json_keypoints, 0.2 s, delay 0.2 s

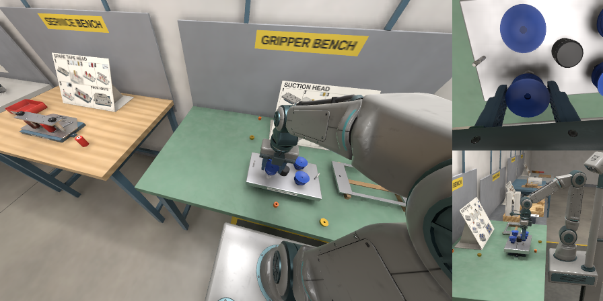R 350 85 126, 0 0 -100, 0 -100 0, 49. Base. Head 14 49. Camera -1 170 589, 64 16 -75, 25 -97 0
{"arm": {"points": [350.2, 85.4, 246.0, 350.5, 119.8, 126.0, 350.3, 51.0, 126.0]}, "base": [0.0, 0.0, 0.000], "head": [0.251, 0.852]}

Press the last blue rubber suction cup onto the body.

{"arm": {"points": [350.8, 84.1, 237.0, 351.1, 113.5, 117.0, 350.9, 54.7, 117.0]}, "head": [0.249, 0.851]}
